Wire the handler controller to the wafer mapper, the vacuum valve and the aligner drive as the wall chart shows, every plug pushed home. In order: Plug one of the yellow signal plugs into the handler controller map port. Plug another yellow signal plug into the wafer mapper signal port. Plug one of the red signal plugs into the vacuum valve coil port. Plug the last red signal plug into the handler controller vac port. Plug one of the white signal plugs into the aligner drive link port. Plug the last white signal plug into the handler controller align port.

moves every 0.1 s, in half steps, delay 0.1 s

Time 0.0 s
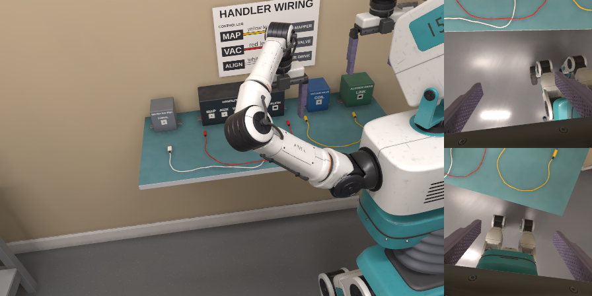C540 R603652512500600500597500523128e670607487 L528669476500600500597500523128e504622408

hold
Le506494496
Le516486491
Le521480489
R502508507502500501460 L502510505505500498460e512490485
R507528522506502502460e519512524 L507538515514500490460e484522479
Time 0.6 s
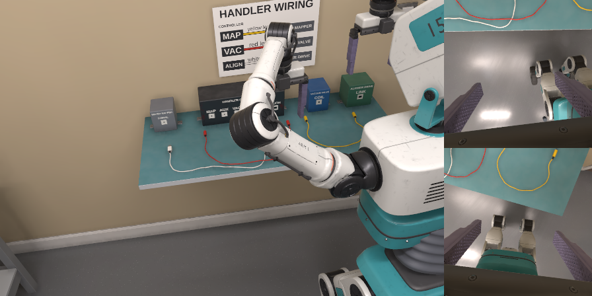C540 R603651512500600500597500523128e670607486 L528669476500600500597500523128e507619406

R509548538508504501460 L512564526523500485460
R512562554512506502460 L516576532528500483460
R514570559516506504460 L515582533530500483460
R518574560516506504460 L517586534532500484460
R517574562514506503500e526512516 L518584537529500485477
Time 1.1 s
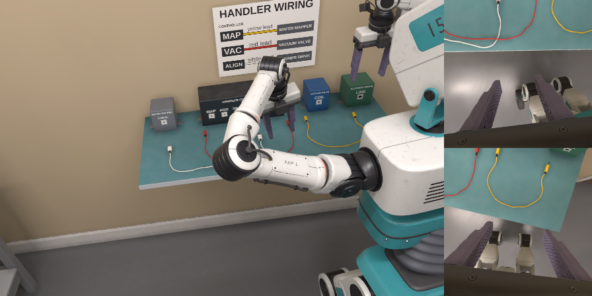C540 R606665523498600509598500519088e678611493 L531686483513597521596483521059e497635400

R514566554512504502467 L519574539524500488500e468594499
R513560550512504502500 L518566539520500493500e482568502
R516562553515506501500 L522566544519500494500e484568515
R517568558516506502500 L528570557518500496500e481572533
R513564552514504503500 L525560559513500499500e479608561
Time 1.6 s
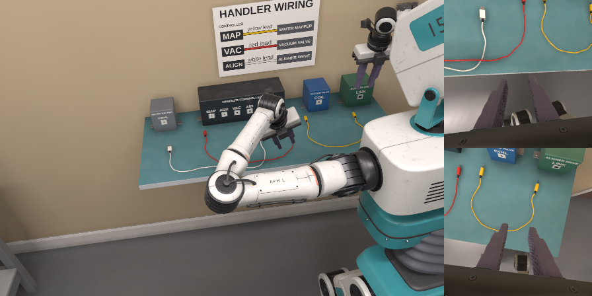C540 R611686540497597524599500513036e683614497 L538709496523587544593467514036e487662401

R512552543510504502500 L520542550508500501500e489626569
R509544538510504502500 L517532547507500503500
R511546538510504502500 L520532550507498503500
R514558548513506500500 L528530568507498505500
R516572559515506501500e506544536 L533528583507500509500
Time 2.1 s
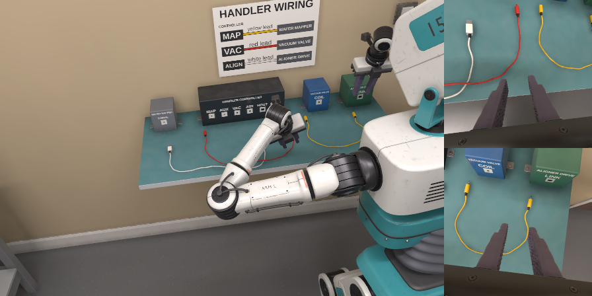C540 R614701553497594534600500509036e684618502 L544721511523583551594467512036e486690419

R517574564515506501500e514560548 L538520591507502511500
R518570560516506502500e515562546 L540512592505502510500
R516562553515506501500e508552535 L538506591502502511500
R513554545513504500500e507548528 L536504591501502513500
R511542538510502502500e506542524 L536502591501502515500
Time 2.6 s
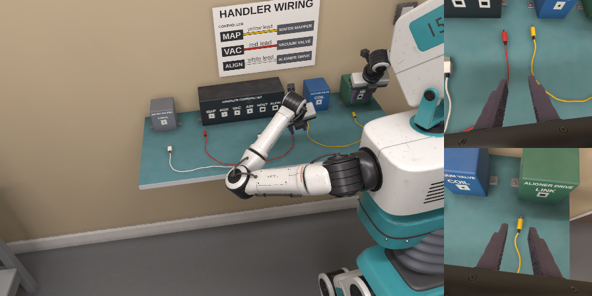C540 R619719567498589545600500504036e686632513 L554725534517583554597475509036e498705450

R508530524508502501500e503526514 L535502590500502517500
R504514512 L535502590497504518500
L533504587498504516500
L530504580499504515500
L526502567497504514500
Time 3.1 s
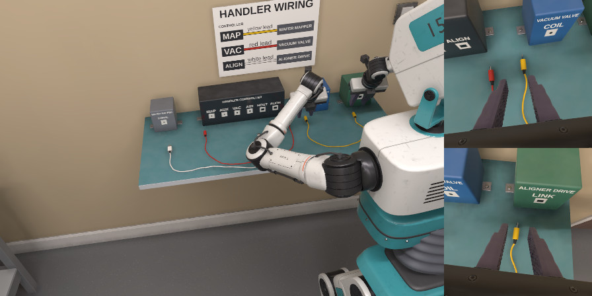C540 R620726573499587550600500502036e686639516 L566726561504586551600493505036e516701475

L519502552498502510500
L512502537500502506500
L504502518
L500500506500500500500
hold
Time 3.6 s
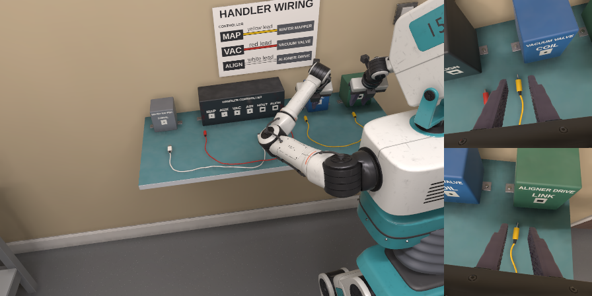C540 R620726573499586550600500502036e686638516 L570726572498587550600500503036e526695484

hold
R499526502494500500494 L497528501496500500494
R499552504489500500500 L496554505489500500500e515518501
R499562504487500500500 L498564506487500500500
R499556502489500500500 L499558502492500499500
R500544500 L501544498496500499500
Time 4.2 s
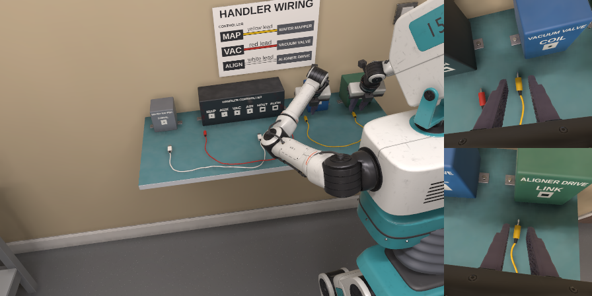C540 R620735574499590544600500502030e685644519 L569735573498590544600500503035e529698485

R501530498 L498530499
R501516498 L498516499
hold
hold
R500502500500500500470 L500504500498500499470
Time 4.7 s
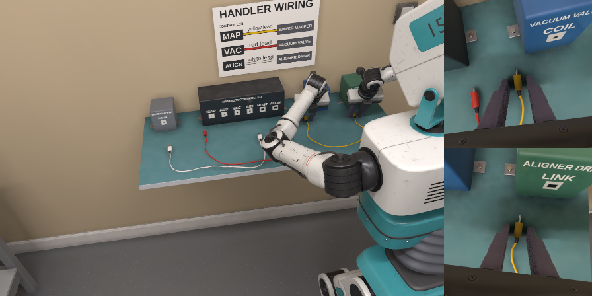C540 R620742574499591542600500502030e684648520 L569742573499590543600500503030e529701484

hold
hold
hold
R499502502 L502504501500500500500
hold
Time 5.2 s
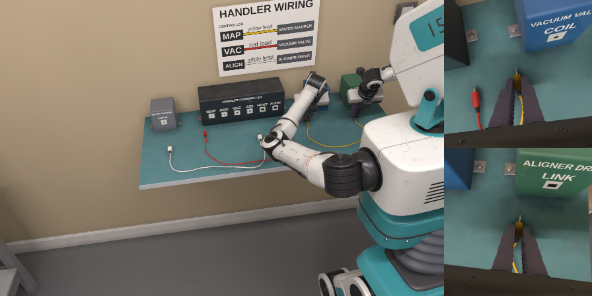C540 R620742573499591542600500502012e684648520 L569742573499591542600500503012e529700484

hold
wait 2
R500478496 L503478493
R500452487 L502450484
R498430476499498502500 L499424474499498502500e492474505
R495420468497496503500 L496414464497496501500e493472506
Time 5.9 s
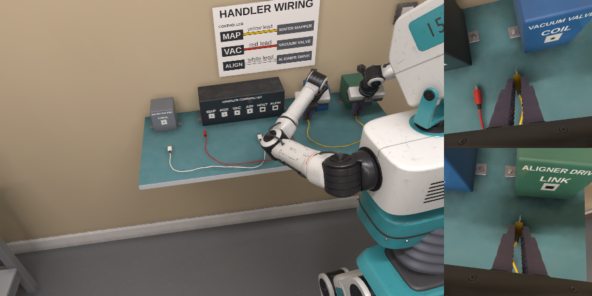C540 R620737572499591542600500502012e686646519 L569737571499590543600500503011e528698484

R493418463496494505500 L492414454497494503500e486464503
R486420456498494506500 L487418448497494503500e470444500
R482422451498494506500 L484422441497494503500e456426492
R479426447496494505500 L478428434496494500500e451418484
R476430444496494505500 L475434429496494500500e450418475
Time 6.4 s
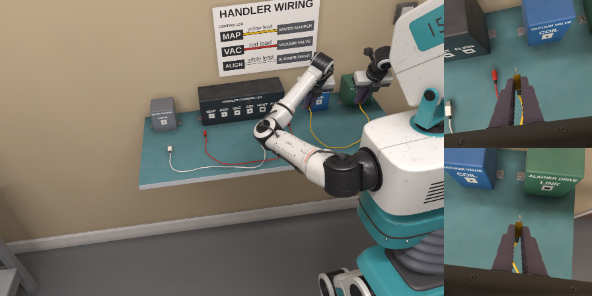C540 R617715561492591541600505508012e693635513 L567714558495591541600502508011e521686484

R474434439496494505500e504484489 L474436426495494502500e453420467
R473436436498494506500e503472480 L475438424495494502500e455418460
R472438438497494507500e499464474 L475438424496494500500e459416455
R472438438495494507500e498468478 L473440424496494500500e464416448
R473442441496494505500 L474442426495494502500e470418444
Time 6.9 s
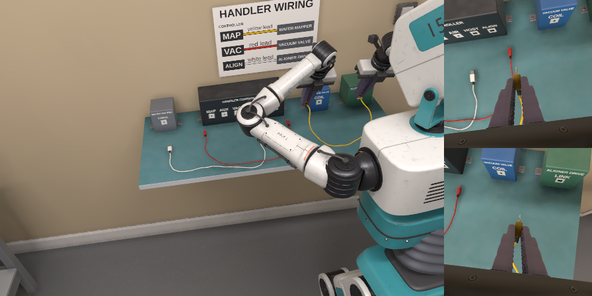C540 R610696544484591538598511513012e694626507 L560696538491592539599504513011e508663474

R477448448496496505500 L479448437e479430447
R480456456497496503500 L483456449496496500500e485444454
R488474476 L490476470e493464472
L497494490e499488491
L500500500
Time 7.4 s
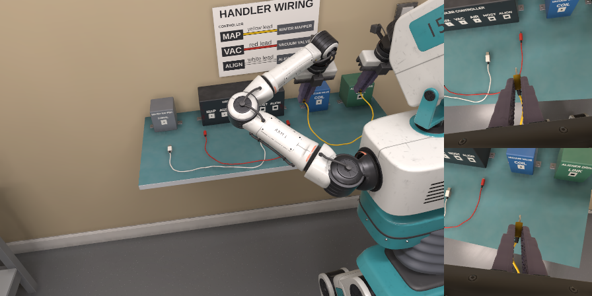C540 R604683531480592535597515517012e693621502 L555684523489592536598506517011e502647461

hold
hold
hold
hold
hold
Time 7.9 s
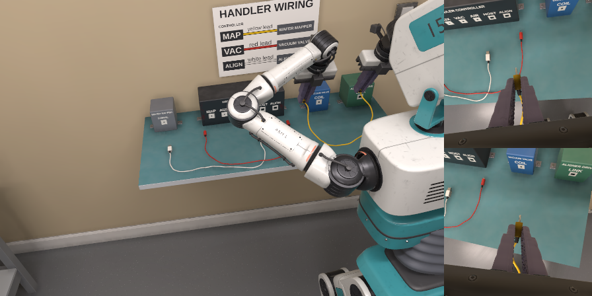C540 R604683532480592534597515517012e693621503 L555684523488593536598506517011e502647461

hold
hold
hold
hold
hold
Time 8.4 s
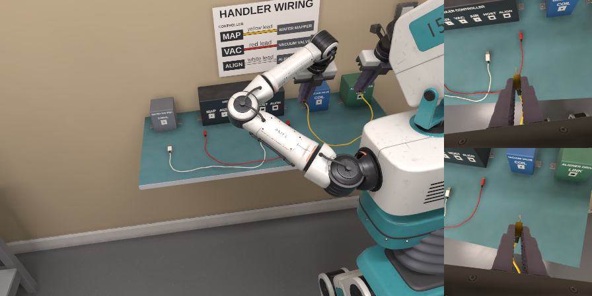C540 R604683532480592534597515517012e693621503 L555684523488593536598506517011e502647461

hold
hold
B500500504
B500500512
B500500521
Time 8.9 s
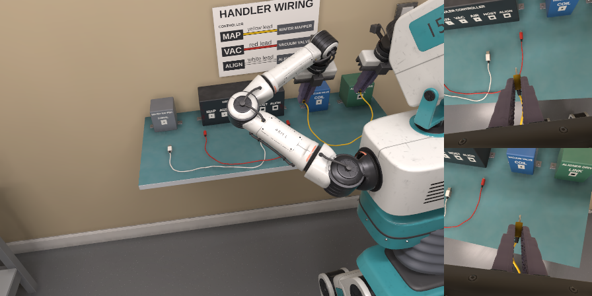C540 R604683532480592534597515517012e693621503 L554684522488593536598506517011e502647461

R498500499 L498500499 B500500529
B500500536
B500500543
L498500499 B500500550
R499500497 B500500557
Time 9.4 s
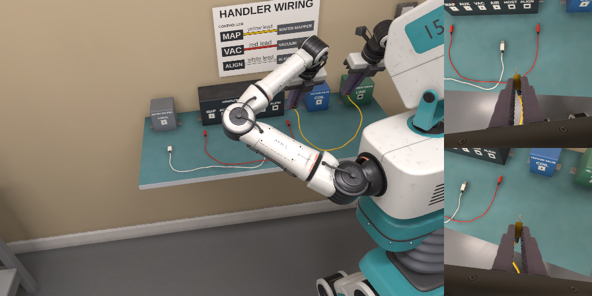C540 R593683529476592532595515527012e682621511 L544684515485593535596506527011e498647446

B500500563
B500500568
L501500498 B500500571
B500500575
B500500578
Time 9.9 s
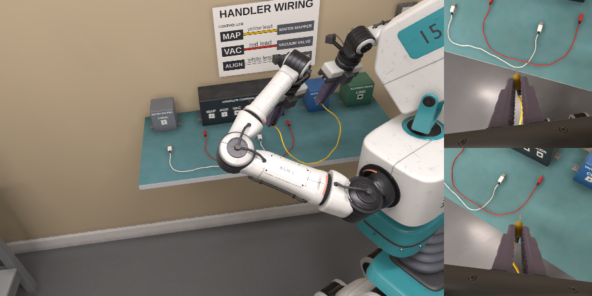C540 R565683517469592525585515551012e658621522 L522684490476593529585506552011e496647414

R498500499 B500500579
R498500499499500502500 B500500580
B500500580
B500500579
B500500577
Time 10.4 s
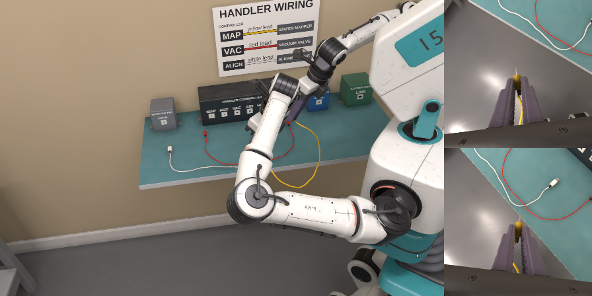C540 R541683497463592515567516572012e625621528 L507684460469593522568506573011e504647375

B500500574
B500500571
B500500567
B500500562
B500500556
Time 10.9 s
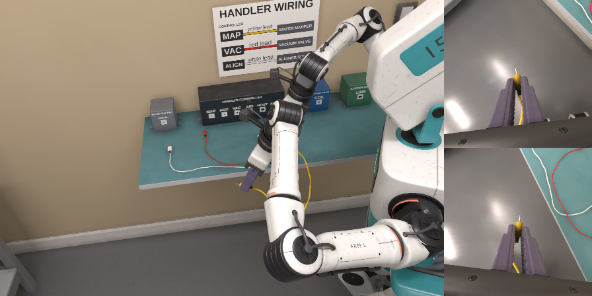C540 R521683467460592503541516590012e595621524 L501684421464593511542505591011e522647343

R501500503 B500500549
B500500542
L499500502 B500500535
B500500527
B500500519
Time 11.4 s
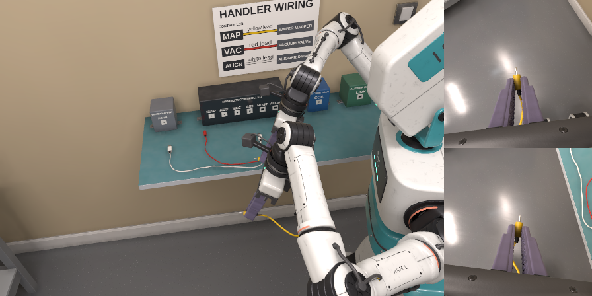C540 R514683448460592495524516596012e577621518 L502684399462593504525505597011e537647326

B500500511
R501500503 L499500502 B502500504
B508500500
L499500502 B519500499
B531500499
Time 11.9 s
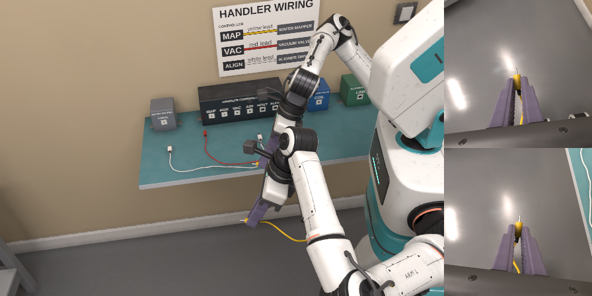C540 R513683445460591494521516597012e572621516 L502683395462593503521506598011e539647324

B541500500
B549500500
B556500500
B561500500
B564500500
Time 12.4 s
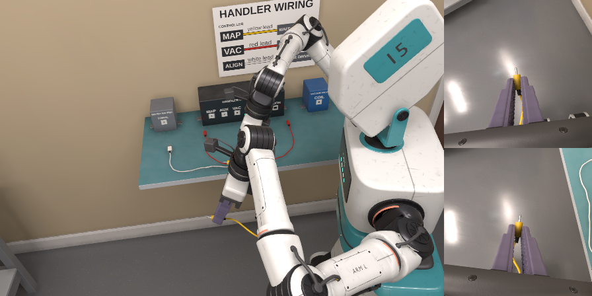C540 R493683448460592494521516597012e549621520 L482683398462593503521506598011e516647327

B564500500
B563500500
B560500500
B555500500
B547500499
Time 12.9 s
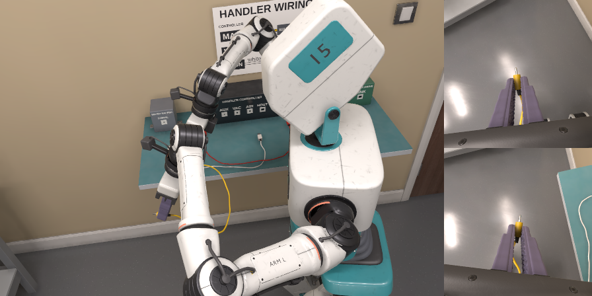C540 R454683454460592494521516597012e514621525 L443684404463593503521506598011e481647333

B539500499
B529500500
B519500500
hold
B501500497
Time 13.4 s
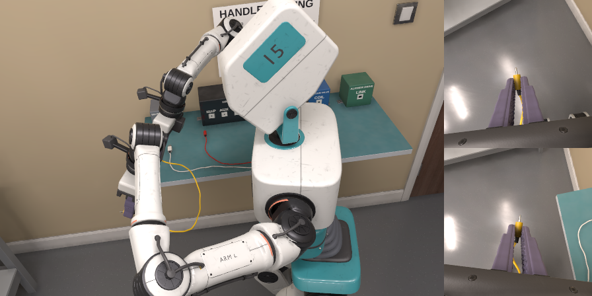C540 R435684457461592494521516596012e495621528 L424684407463593503521506598011e461647336

B500500490
B502500481
B503500473
R499500502 L499500502 B504500466
B504500459
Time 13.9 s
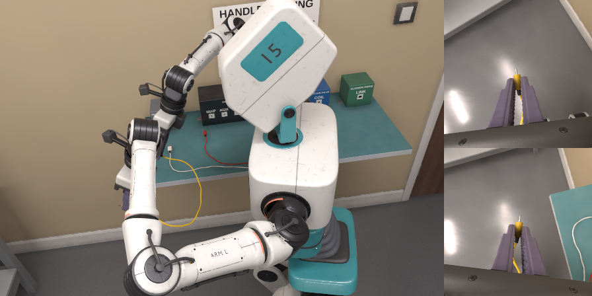C540 R435683463460592496526516595012e499621531 L422684414463593505526506596011e455647340

L499500502 B504500453
B505500447
R501500503 B506500440
B506499435
B506499431
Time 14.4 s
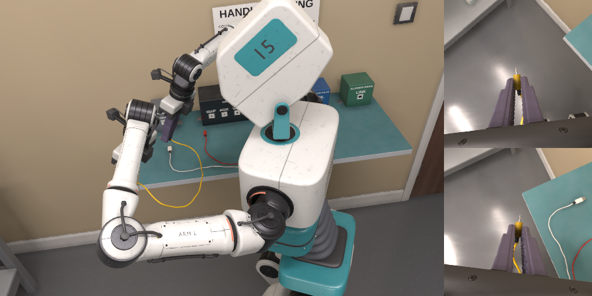C540 R440683481460592503542516590012e516621539 L418684435464593511542506591011e437647360

B506500427
L502500501 B507500424
B507499422
R500500500501502498500 B507499420
B507500419
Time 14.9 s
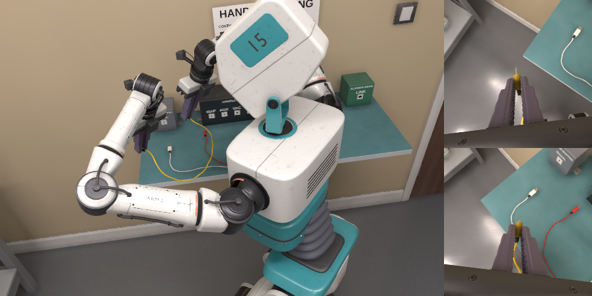C540 R456683512463592515567516572012e544621543 L421684475469593521568506573011e417647395

B507500419
R500500500 B507499420
B507499422
B507500424
B506500427
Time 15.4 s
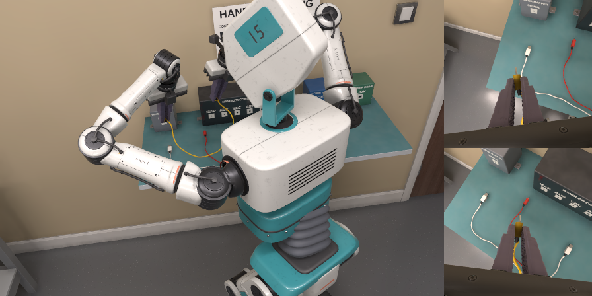C540 R481683537470592526587515547012e574621539 L437684512477593530587506549011e408647437

B506499431
B506499436
B505500441
L498500499 B505500446
B504500452
